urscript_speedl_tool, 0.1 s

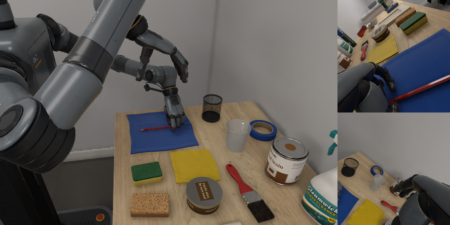R -22 298 632, 0 100 0, 99 0 16, 96, tips 17 -13 122, 29 106 124, 6 107 125, -18 107 121. L 13 634 838, -1 100 0, -38 0 92, 9, tips 17 -28 107, 26 -64 109, 6 -44 75, -13 -40 67. Camera 642, 0 55 83, 100 0 0

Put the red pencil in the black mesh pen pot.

speedl(in_tool([0.000, 0.000, 0.000, 0.00, 0.00, 0.00]), a=5) # right
rq_move(0) # right
set_thumb([0.000, 0.000, 0.000]) # right
set_index([0.000, 0.000, 0.000]) # right
set_middle([0.000, 0.000, 0.000]) # right
set_ring([0.000, 0.000, 0.000]) # right
speedl(in_tool([-0.001, 0.000, 0.023, 0.00, 0.00, 0.00]), a=5) # left
rq_move(230) # left
set_thumb([0.000, 0.000, 0.000]) # left
set_index([0.000, 0.000, 0.000]) # left
set_middle([0.000, 0.000, 0.000]) # left
set_ring([0.000, 0.000, 0.000]) # left
